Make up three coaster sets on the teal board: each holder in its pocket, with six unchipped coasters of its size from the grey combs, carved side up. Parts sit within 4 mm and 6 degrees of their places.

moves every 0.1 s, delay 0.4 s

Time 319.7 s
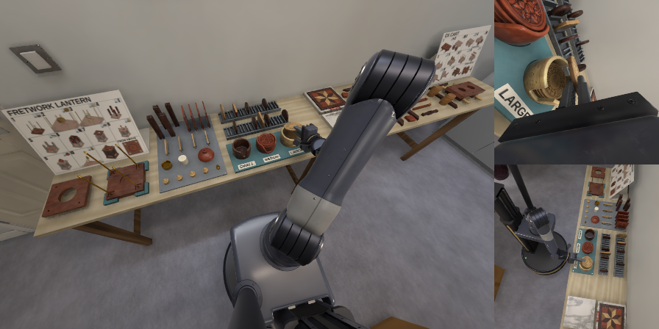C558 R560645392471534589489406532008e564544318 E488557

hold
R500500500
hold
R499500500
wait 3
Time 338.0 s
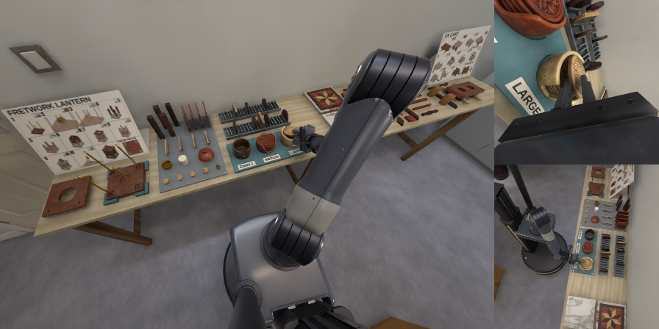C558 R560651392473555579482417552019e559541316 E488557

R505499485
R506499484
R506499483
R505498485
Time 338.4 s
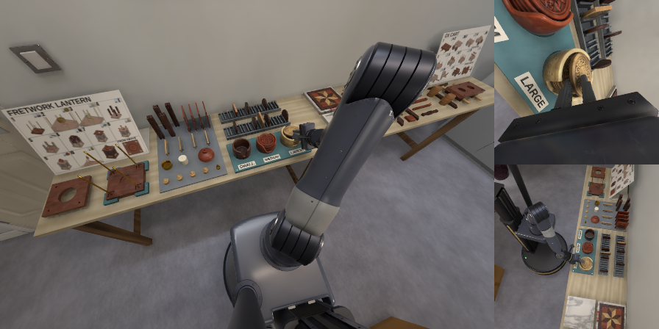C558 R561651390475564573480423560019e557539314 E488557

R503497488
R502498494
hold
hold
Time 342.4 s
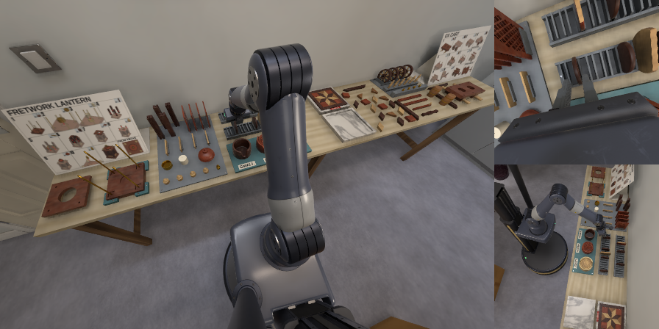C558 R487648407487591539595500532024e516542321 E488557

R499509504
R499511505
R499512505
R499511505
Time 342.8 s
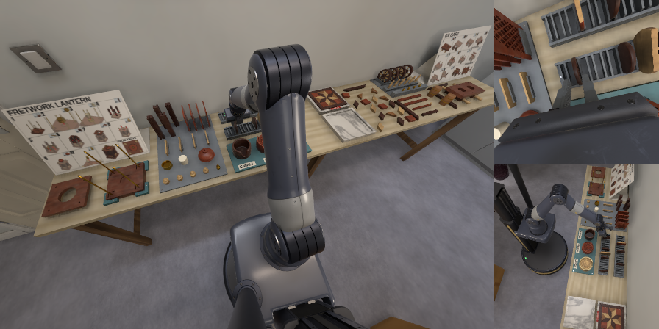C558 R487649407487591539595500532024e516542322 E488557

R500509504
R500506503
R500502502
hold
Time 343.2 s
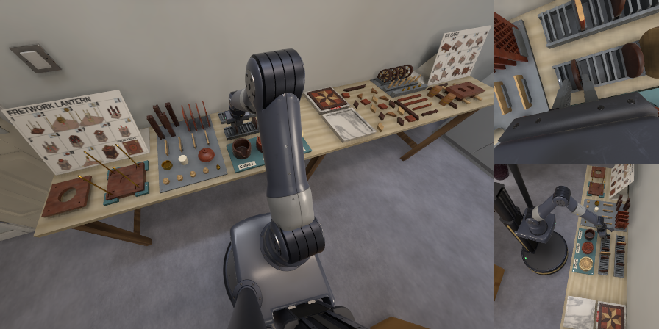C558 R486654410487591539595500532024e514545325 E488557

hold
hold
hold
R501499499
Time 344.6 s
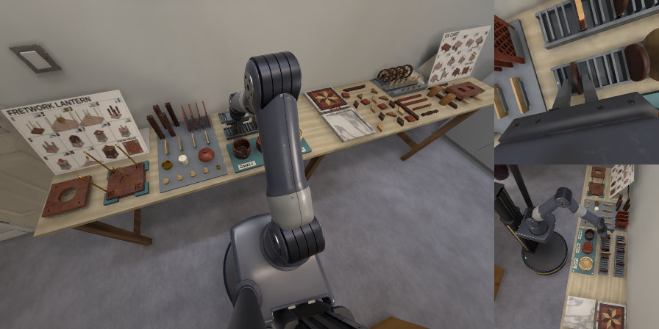C558 R486657411487591539595500532024e514547328 E488557

hold
hold
hold
R500486498
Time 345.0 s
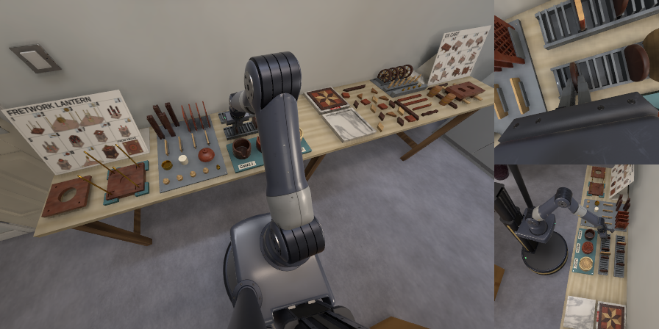C558 R486657411487591539595500532008e514547328 E488557

R501472498
R502463496
R502460495
R503459493503497499500
R503465491505493498500
R503475488507489497500
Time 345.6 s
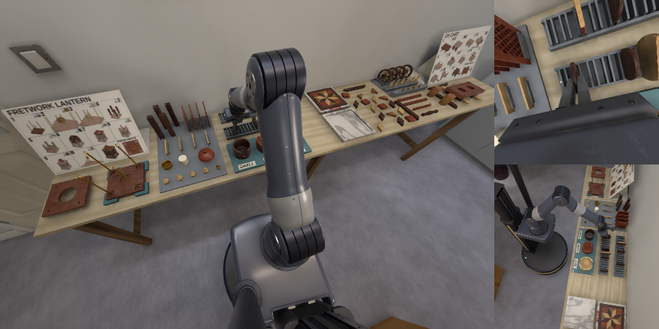C558 R486647410487591539595500532008e515543323 E488557

R503486487508487496500
R504493487508487495500
R504497487508487495500
R504499486508486494500
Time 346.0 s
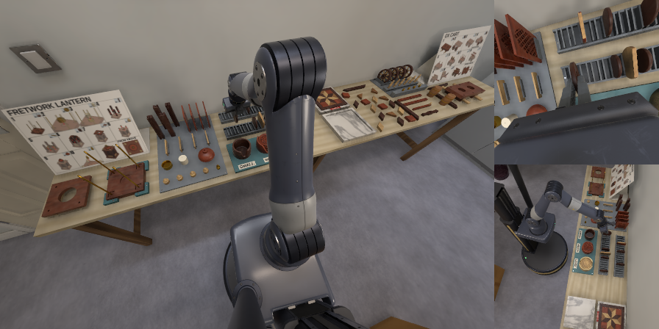C558 R487633407486589543592496538008e518537315 E488557

R504498486508486494500
R504498486507487494500
R504499485507487493500
R504499486508488493500
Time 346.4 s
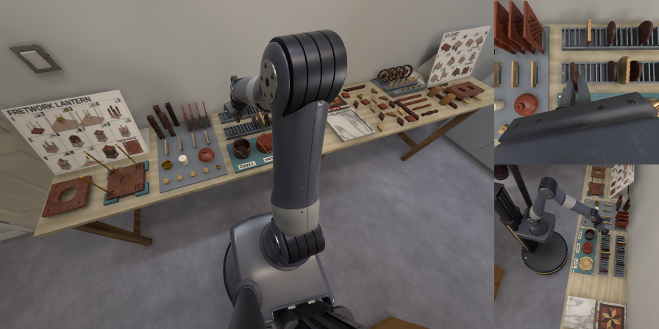C558 R489631401483584551580482557008e521532306 E488557

R504499486508488493500
R504500486508487493500
R504501486508487492500
R504502486508488492500
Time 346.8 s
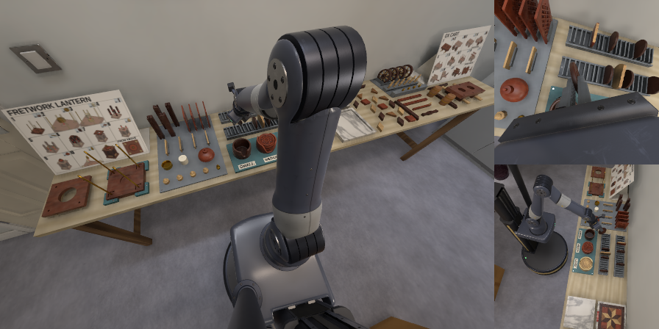C558 R490630396481581556567469568008e522530302 E488557

R503501486508488492500
R504501486508489491500
R504502486508489491500
R504502486508489491500
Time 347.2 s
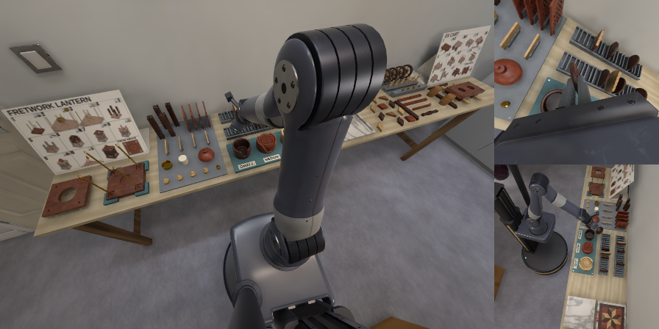C558 R491631390478576562549454574008e524528297 E488557

R504502486508489491500
R504503486508489490500
R504503487508489490500
R504506488507490490500
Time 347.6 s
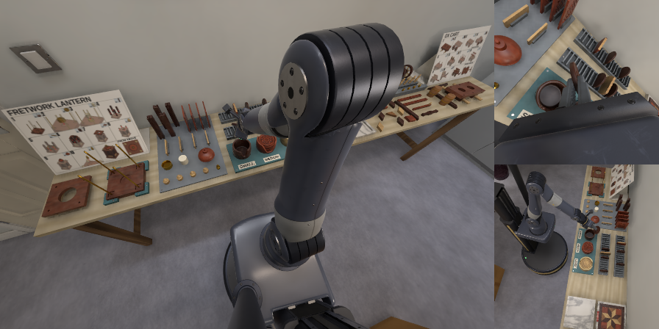C557 R493631383477570567526438574008e525526292 E488557

R503509489506490489500
R502513491506490488500
R502516492505490489500
R503517492503492492500
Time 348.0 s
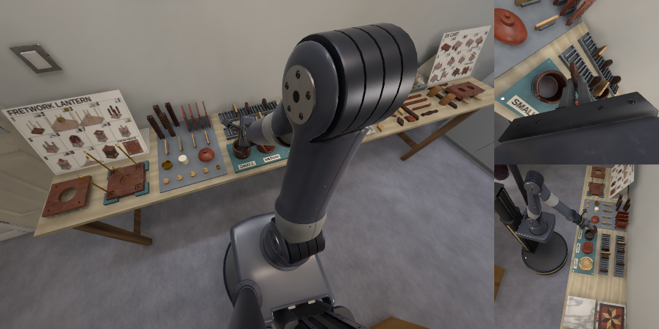C557 R494633378475566571506428569008e525526290 E488557

R503515493502495495500
R501509496501498497500
hold
hold
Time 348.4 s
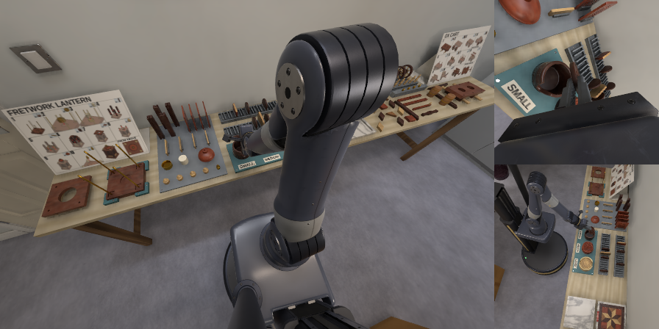C557 R495640374475564572483423562008e523527295 E488557

hold
R501500499
R501503499
R502505498
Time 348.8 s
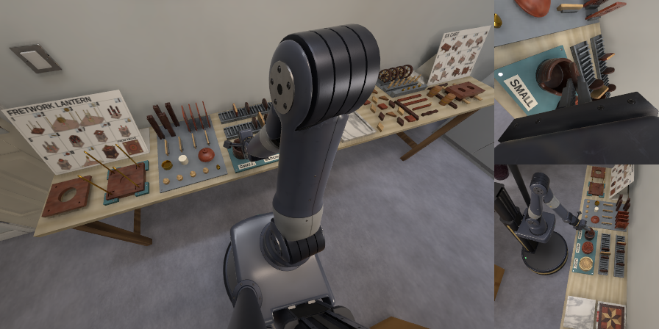C557 R495642373476564573479423561008e522528297 E488557

R501505499
R501505499
R500505500
R501505500
R501505500
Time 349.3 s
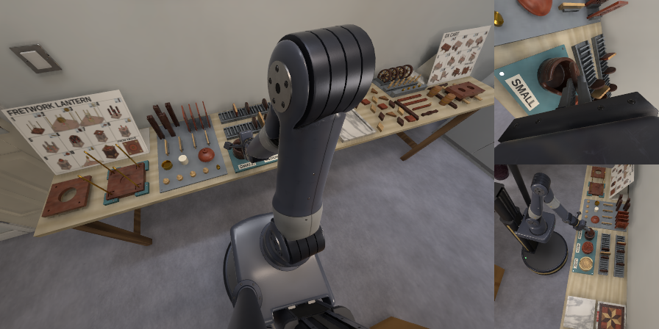C557 R496644372476564573479423561008e522529299 E488557

R501505499
R500505499
R500505500
R501505500
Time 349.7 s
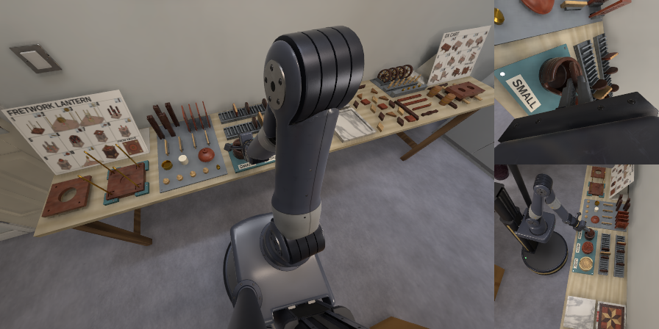C557 R496647372476564573480423561008e521530302 E488557

R501505500
R501505499
R500505500501500500500
R500505500
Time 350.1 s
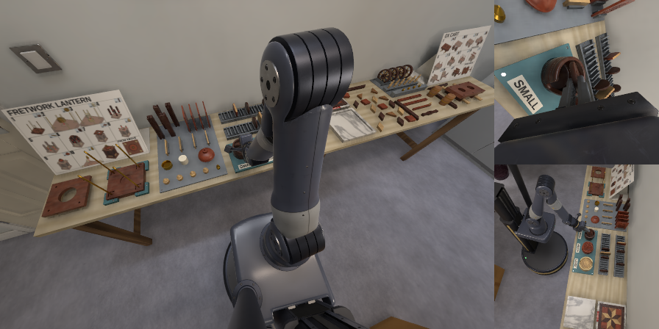C558 R496649372476564573480423561008e520531304 E488557

R500506500
R501506499
R501505499
R501505500
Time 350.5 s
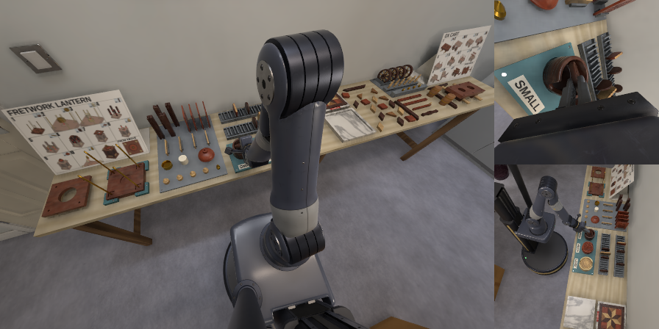C558 R496651372476564573479423560008e518533307 E488557

R500505500
R500505500
R501505500
R501504501
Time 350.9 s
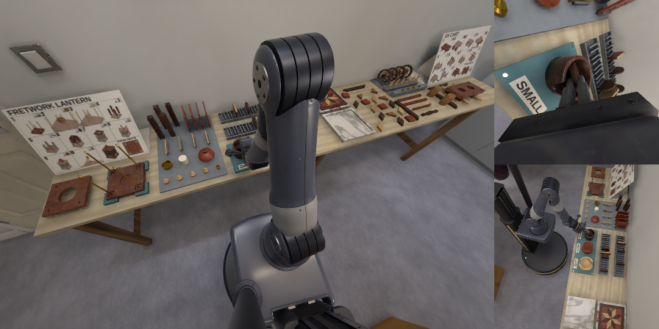C557 R496654372476564573480423560008e518534310 E488557

R500503501
R500503500
R500503500
R500503500
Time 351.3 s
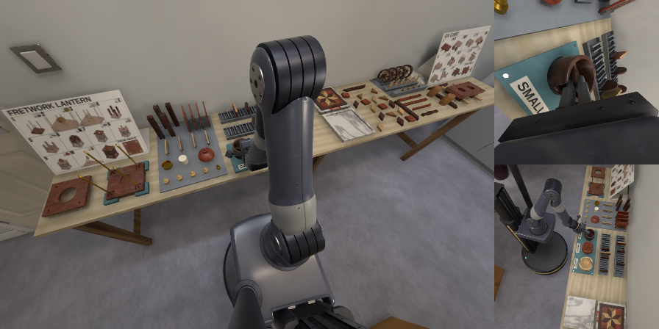C558 R496656372476564573480423561008e516536313 E488557

R500502500
hold
hold
R501500500500500500514
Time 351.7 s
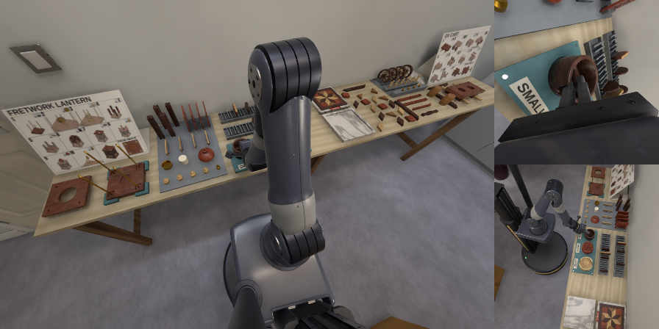C558 R495658373476564573480423560008e516537315 E488557

R501500500500500500507
hold
hold
hold
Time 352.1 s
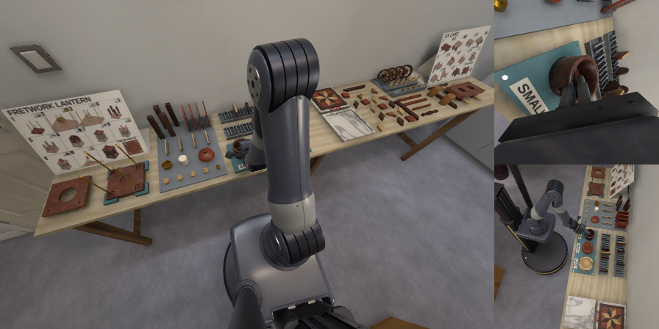C558 R495658373476564573480423560009e515538315 E488557

hold
R501500499493500498500
R501500499487500496500
R501499500485500495500
R500500499486500495500
R501497497491500497500
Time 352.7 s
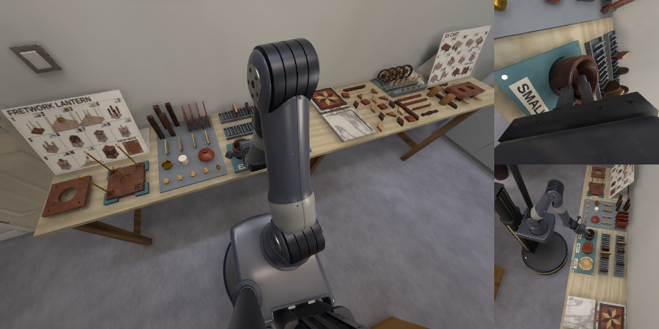C558 R495659373477567570479426564015e516537314 E488557

R501493495
R502491494
R503491493
R503489493
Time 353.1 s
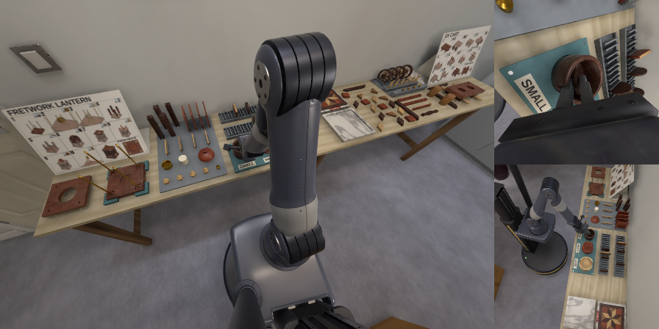C558 R496658372481580556474440576015e518533308 E488557

R503489493
R503490493
R503491493
R502494496
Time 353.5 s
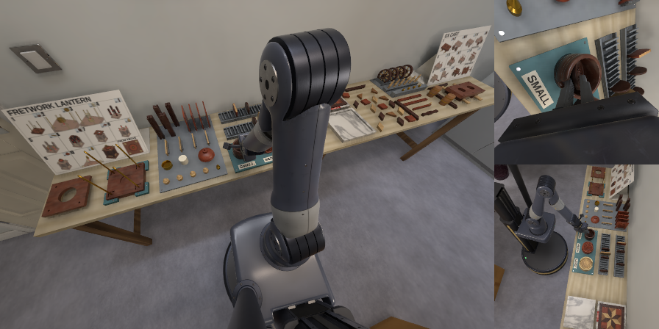C558 R496654370481581556474441576015e520530303 E488557

hold
hold
hold
hold
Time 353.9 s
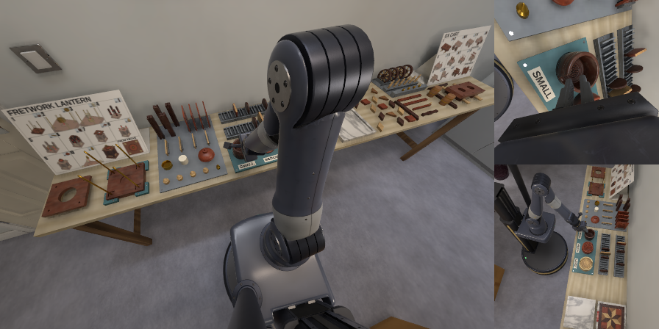C557 R497651367481580556474441576015e522529299 E488557

hold
R501500500
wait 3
R500494502499504504509
R499488504498508508500
R500485506497511510500
R501485508496513510500
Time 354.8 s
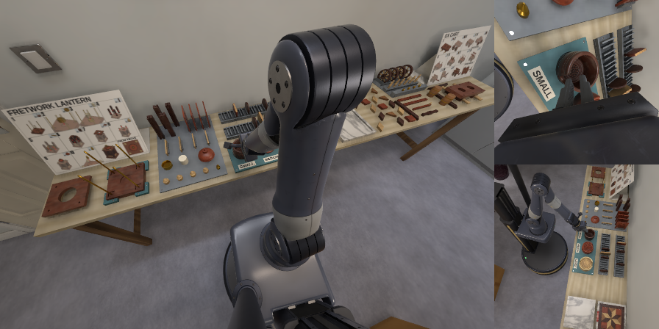C557 R497651368481581556474441576015e522528298 E488557

R504489512495514510500
R506493516495514509500
R507495518495515509500
R509496519495515508500
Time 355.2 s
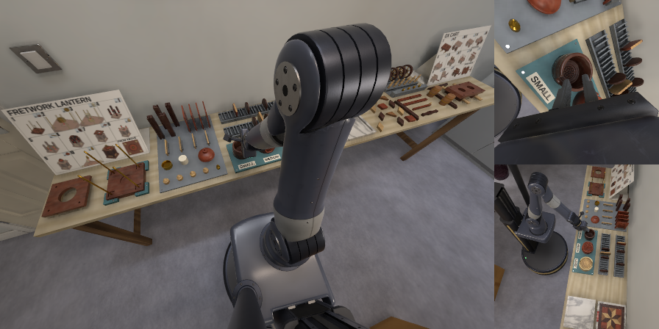C557 R497645370480580556495442581024e524527294 E488557

R509497519495514508500
R509497519495515508500
R508496519495515508500
R509496519495515508500
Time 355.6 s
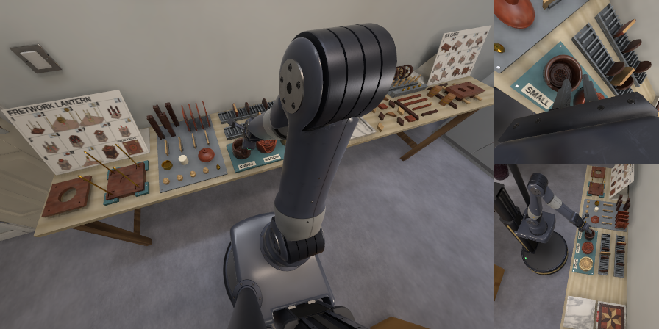C557 R500643378481582554520450584024e525528296 E488557

R509496519495515508500
R508497519495515508500
R508499520495515507500
R509500521495514507500
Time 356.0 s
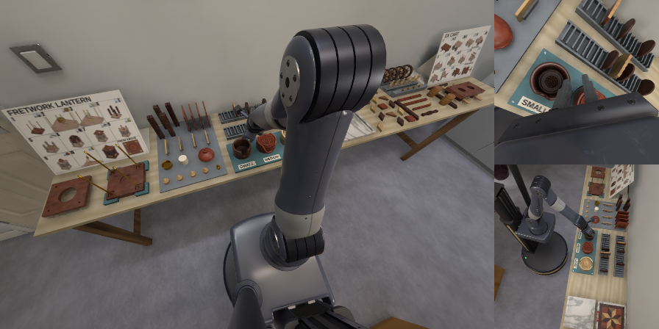C558 R504641386483584551545460580024e526529301 E488557

R510500522495515507500
R510501521495515507500
R509501521495515507500
R510501521495516507500
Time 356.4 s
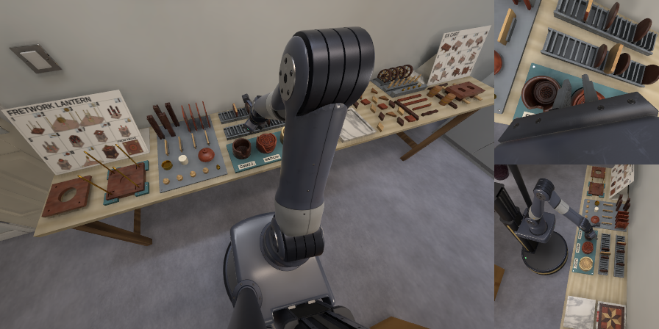C558 R507641394484586549563471572024e526531305 E488557

R510501521495516507500
R510502521495516506500
R508505520494515506500
R505508518494514506500
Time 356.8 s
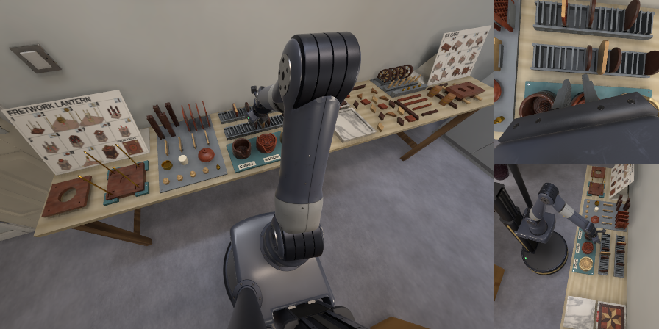C558 R511641403485588545581484557024e527534312 E488557

R502513513496509504500
R499515508499504501500
R499510504500501500500
hold
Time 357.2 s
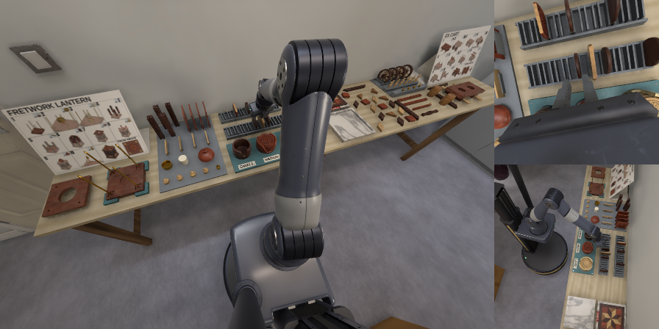C558 R514644413487591540594498535024e528540322 E488557

hold
hold
hold
R500499499
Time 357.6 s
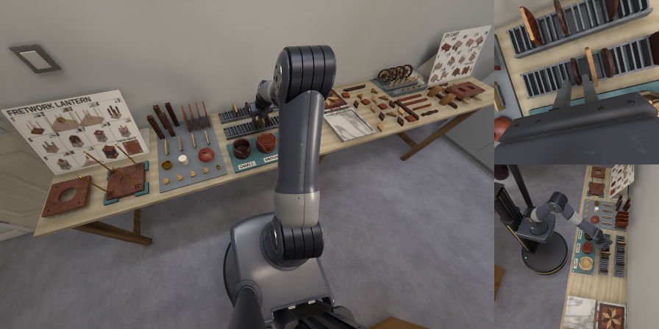C558 R514648416487591539595500532024e528544326 E488557

R500499498
hold
R500499499
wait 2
R500504501
R499509503
R498514505
R498516506
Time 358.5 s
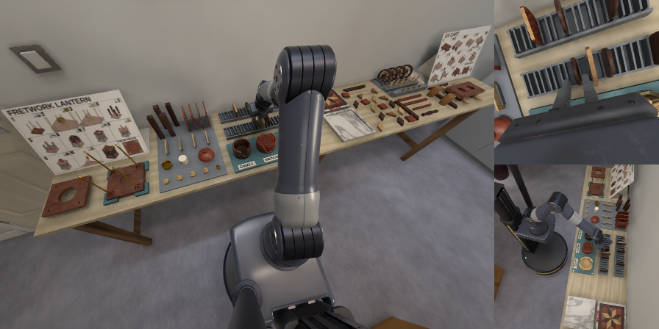C558 R514648416487591539595500532024e528543326 E488557

R498514505
R499508504
R499503501
R500501499
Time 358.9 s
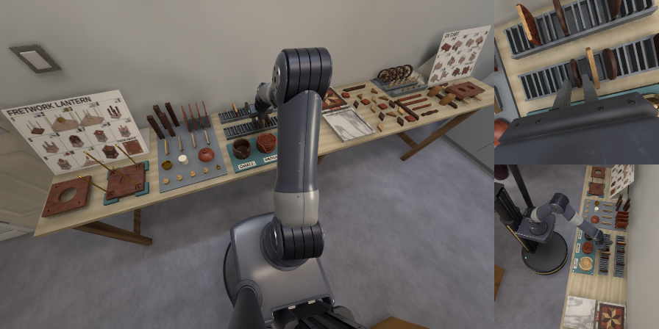C558 R513653418487591539595500532024e527547330 E488557

hold
R501499499
R501499499500500500476
hold
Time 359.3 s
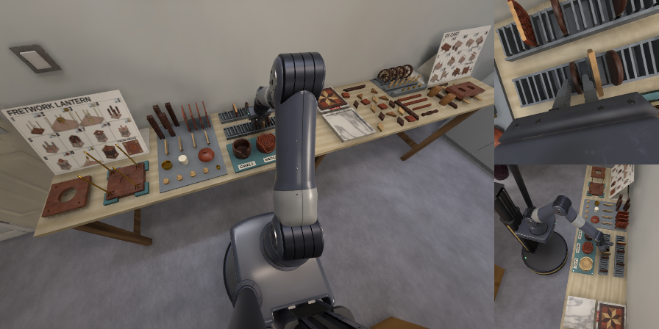C558 R513656419487591539595500532024e527549332 E488557

R500499499
hold
hold
hold
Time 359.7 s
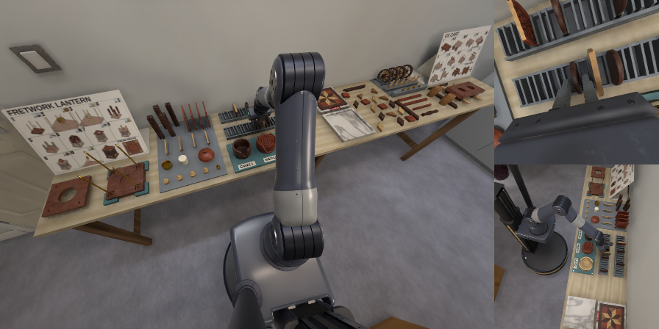C558 R513657419487591539595500532018e527549332 E488557

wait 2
R501484499
R501468498
R502458496
R502458494501500500500
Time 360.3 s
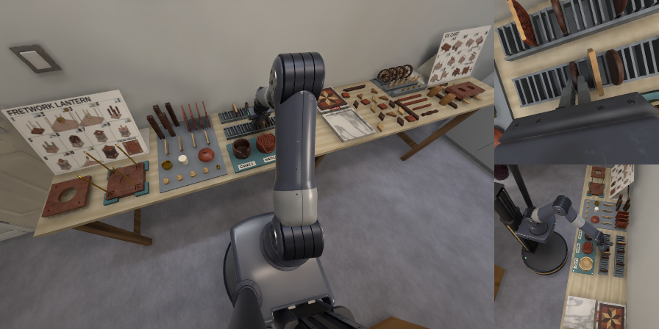C558 R513657419487591539595500532008e527549332 E488557

R502461491504497498500
R501467489507493496500
R498478487508490495500
R495488485509489494500
